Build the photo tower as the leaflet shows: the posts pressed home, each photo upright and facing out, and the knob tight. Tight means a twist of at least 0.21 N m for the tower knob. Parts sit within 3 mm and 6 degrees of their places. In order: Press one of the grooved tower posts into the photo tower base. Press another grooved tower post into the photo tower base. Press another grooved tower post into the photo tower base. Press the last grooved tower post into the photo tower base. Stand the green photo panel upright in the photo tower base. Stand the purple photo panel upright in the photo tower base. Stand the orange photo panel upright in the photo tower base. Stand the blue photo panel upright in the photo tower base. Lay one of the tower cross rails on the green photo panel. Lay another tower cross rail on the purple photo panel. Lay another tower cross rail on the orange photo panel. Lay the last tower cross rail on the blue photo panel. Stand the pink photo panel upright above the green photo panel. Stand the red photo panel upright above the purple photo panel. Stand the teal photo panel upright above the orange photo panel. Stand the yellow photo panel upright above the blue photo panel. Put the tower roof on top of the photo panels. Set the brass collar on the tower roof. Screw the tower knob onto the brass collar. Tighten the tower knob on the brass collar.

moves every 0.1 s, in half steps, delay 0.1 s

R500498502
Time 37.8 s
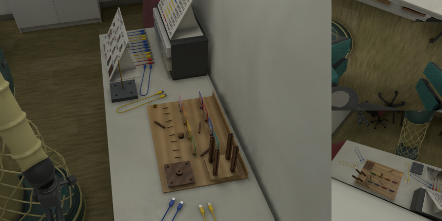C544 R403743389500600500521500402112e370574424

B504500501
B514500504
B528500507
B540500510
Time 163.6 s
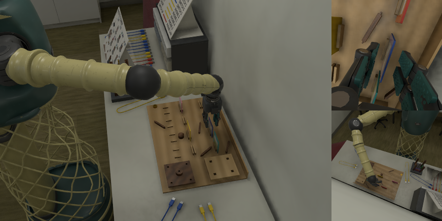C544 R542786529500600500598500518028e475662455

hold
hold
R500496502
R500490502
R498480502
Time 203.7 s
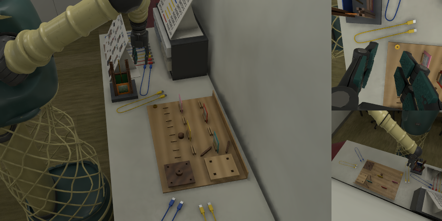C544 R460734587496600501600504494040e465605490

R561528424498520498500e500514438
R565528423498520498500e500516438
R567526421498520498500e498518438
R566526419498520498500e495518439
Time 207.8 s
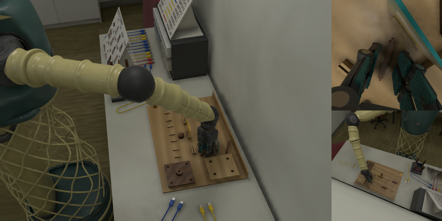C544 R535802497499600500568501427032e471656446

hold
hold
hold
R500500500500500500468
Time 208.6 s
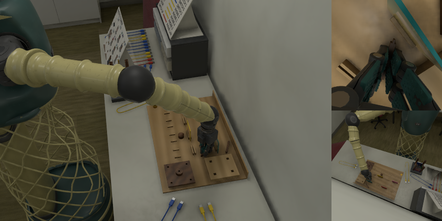C544 R535802497499600500568500427008e471656446

hold
R500494502
R500488502
R498480500
R496470501
R497468503
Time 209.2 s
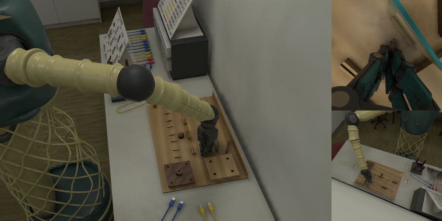C544 R535799497500600500568500427008e470653445

R499476504
R500486502
hold
hold
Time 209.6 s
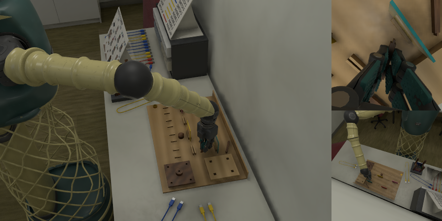C544 R535795498500600500568500427008e470650444

hold
R500498502
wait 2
R498498502
hold
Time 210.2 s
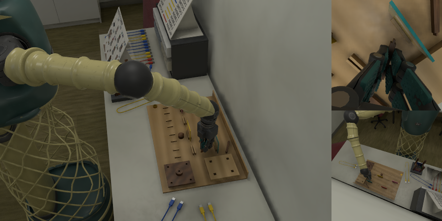C544 R535794498499600500568500427008e470650444

R500498502
hold
hold
R500486500
R500468500e491484486
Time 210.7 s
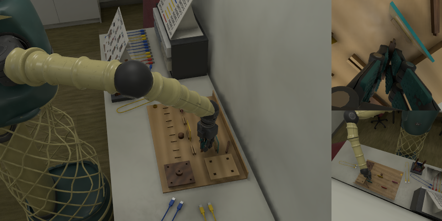C544 R535794498499600500568500427008e470650444

R500440502e486468480
R500420502e481454477
R496410501e477448474
R491412502e475450474
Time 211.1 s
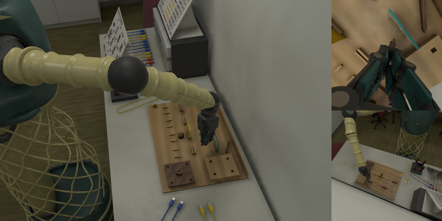C544 R534778498500600500568500427008e465641439

R484424515500504500500
R473438529500506500500
R456452547500506500500
R443462561502508500500e493460513
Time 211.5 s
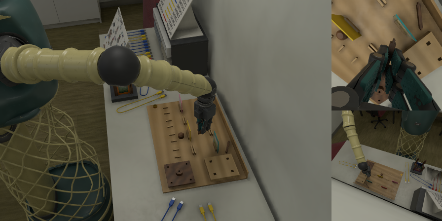C544 R530765502501600501566500425008e462632437

R431466568502510500500e494460517
R426468571500510500500e495456523
R423470575500510498500e496454534
R425470577502510498500e497454538
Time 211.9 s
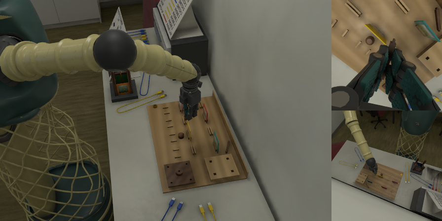C544 R515758516502600501560500420008e461622441

R425466575502512500500e497454540
R426466573502512500500e496454544
R426468571502510498500e497456549
R430470572502510498500e497456551
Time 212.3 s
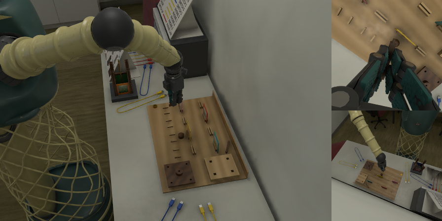C544 R496750534504600502553500415008e459609453

R428470574500510500500e497458559
R423468577500510500500e494456564
R421468576502510498500e491456568
R423468575502512498500e488456569
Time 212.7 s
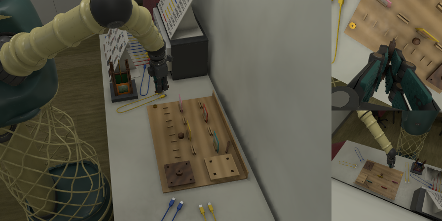C544 R480743551506600503546500411008e458599468

R426468571502512498500e486458569
R429468570502510498500e484460568
R427468576500510500500e483462574
R425470577500510500500e479464581
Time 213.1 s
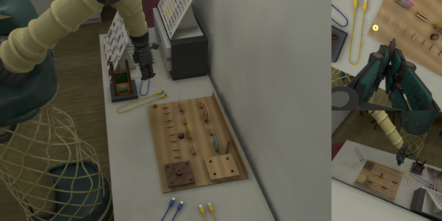C544 R464736566507600503538500407008e454589485

R424470579500510498500e475464583
R425470577502510498500e473466580
R426472573502510498500e470468579
R424474573502510498500e465470580
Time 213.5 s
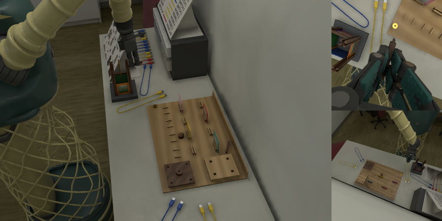C544 R447730583510600503530500405008e447581503

R422480572502510498500e465476582
R424488571500510498500e464482586
R435512561500510500500
R450538548502508500500
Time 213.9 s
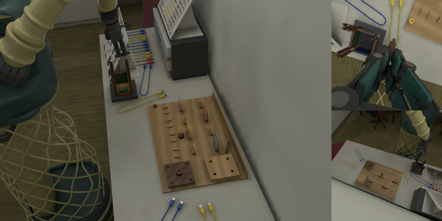C544 R431728598511599502523499403008e439577523

R471554530502506500500
R486564515e496526573
R495572505e501534568
R500576500e501538568
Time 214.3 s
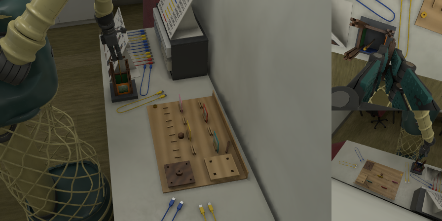C544 R426742602511599502520500402008e437582540

R500560498e499530551
R498536498e497518532
R498516498e496508516
Re499502504
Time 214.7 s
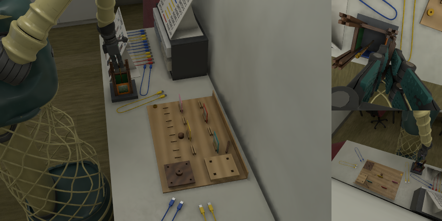C544 R426751602511599502520500402008e437587548

hold
hold
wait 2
R500500498
hold
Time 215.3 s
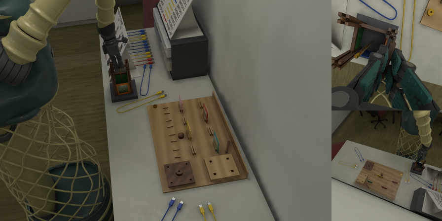C544 R426751602511599502520500402008e437587548

hold
hold
R499510504
R499518506500502498500
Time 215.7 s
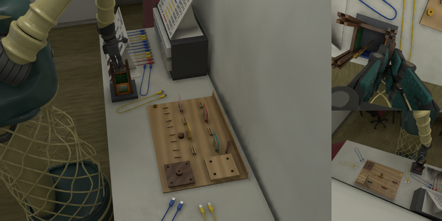C544 R427752602511599502520500402008e437587548

R499520506
R499518504
R498516502e508514508
R498512500e512512503
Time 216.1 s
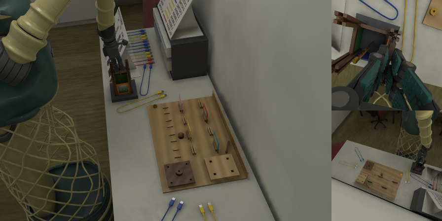C544 R426756603512599502519500402008e436589553

R498508500501500504500e511508496
R498504502501500506500e515508487
R500502502498500510500
R500502502497500514500
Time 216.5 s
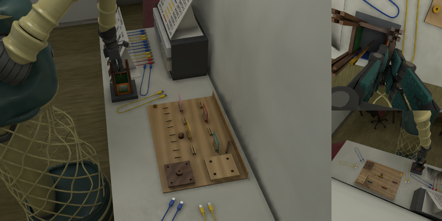C544 R426758603508600501520500402008e441593551

R502502502499502514500
R502502502499500512500
hold
R500500502
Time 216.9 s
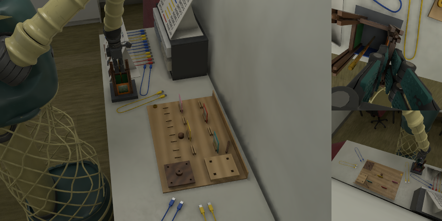C544 R427758603500600500520500402008e449598543

hold
hold
R500510502
R500524502502500500500
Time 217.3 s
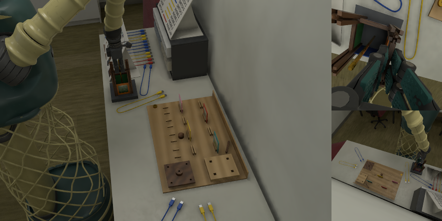C544 R427759603500600500520500402008e449599544

R500542502504500501500
R500552502506500501500
R500558502506500501500e499532541
R502556500506500499500e497532540
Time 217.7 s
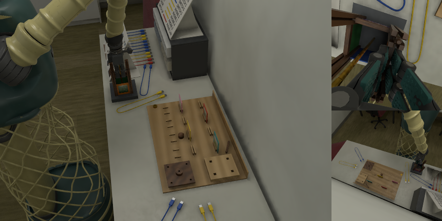C544 R427770602499600503520503402008e449605551

R502546500e496526536
R500536500
R500524502e506522512
R500518502e515524495
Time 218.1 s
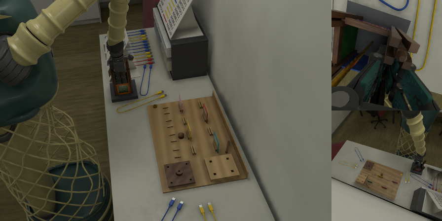C544 R427778602499600505520505402008e449610556

R500510502
hold
hold
R500504502500500500514
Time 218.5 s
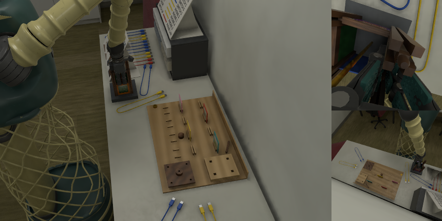C544 R427779602499600505520505402008e451612555

hold
hold
hold
R500492500
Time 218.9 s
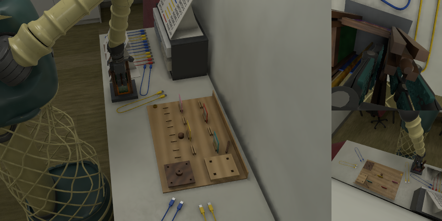C544 R427779603499600505520505402022e451612555

R500480500
R500456498
R502426498e499448449
R500406498e502440429
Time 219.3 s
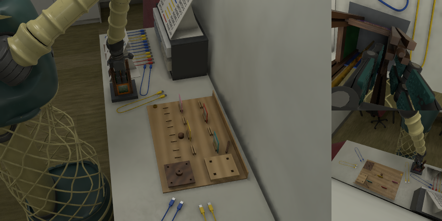C544 R427770603499600505520505402022e450605549

R500396500e499440422
R498394500e496442419
R494396499e494446419
R497406495500500500518e494456421
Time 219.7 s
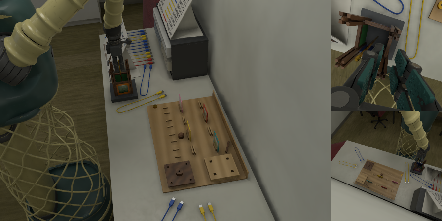C544 R427747602499600505520506402022e449591532

R504420493500498500500e498468428
R518434486500494500500e504478427
R532444475498490500500e510486422
R551462458498488500500e516498413
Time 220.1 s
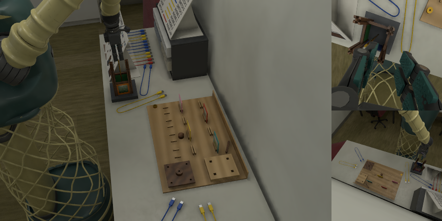C544 R430731599500600505524505403040e449585516

R569484442500484498500e523510409
R581506434500482498500e529522410
R585520433499482496500e529530418
R585526435499482496500
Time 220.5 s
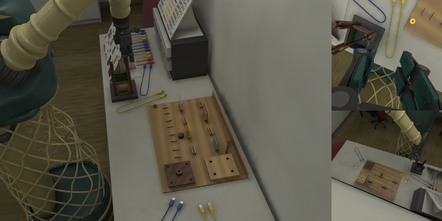C544 R447731585501600506536505407040e455590496

R584524437499480496500
R584522437499480496500e517534426
R583522435499482496500e515536424
R583524433501482496500e511536425
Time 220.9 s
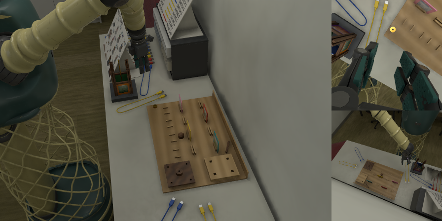C544 R466736572502600506550504413040e459598479

R583526433501482496500e510536428
R583526435501482496500e508538430
R585520433501482494500e503536433
R585520433501482494500e502540437
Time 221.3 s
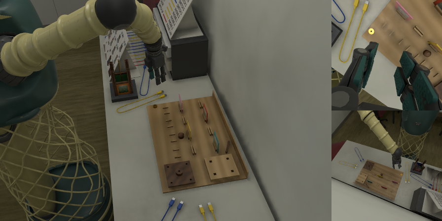C544 R484742557503600508561504421040e461607463

R585522435499482496500e503542441
R586526438501482496500e504546448
R588526438501480496500e503546449
R586526438501480496500e502546453
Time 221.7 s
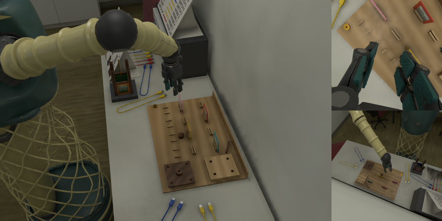C544 R504747543504599509572503431040e462617450

R584524437501482496500e500546455
R582524437501482494500e500546457
R581524434501482494500e499546461
R583524433503482497500
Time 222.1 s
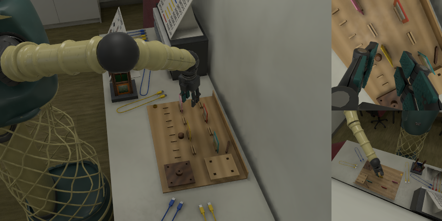C544 R520752530505599511581502441040e462625442

R586524436503482497500
R586524438501482496500
R584522437501482496500e504552481
R582522439503482497500
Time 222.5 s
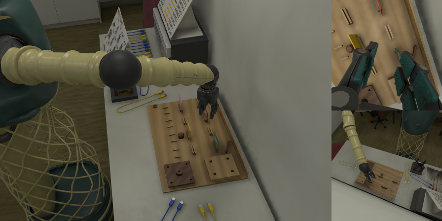C544 R541758514505599514589502454040e463639435

R580524438503482497500
R570532444501484496500
R557544458501486496500
R537554474501490496500
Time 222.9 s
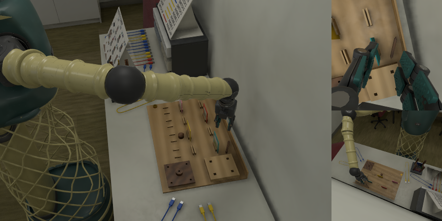C544 R557766502504599516594502466040e466650436

R520560486501494496500e511550507
R507552495
R500540498
R500522502
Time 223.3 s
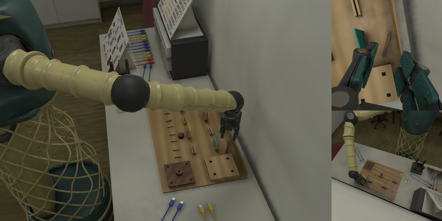C544 R560777499505598517595501469040e468658437

hold
R497500503500500500500
hold
hold
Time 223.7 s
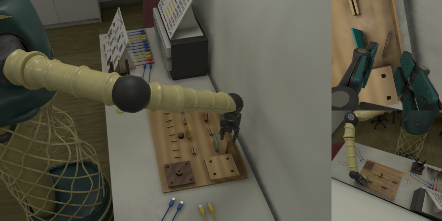C544 R560778499505598517595501469040e468659438

R500498502
hold
R499496504
hold
hold
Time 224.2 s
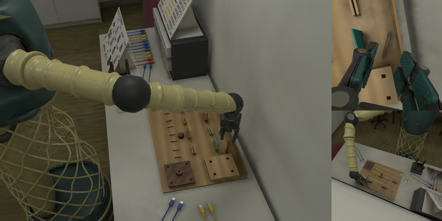C544 R560778500505598517595501469040e468658438

hold
R500508502500500500478
R500520502500498500500
R500536502498496500500
R500544502
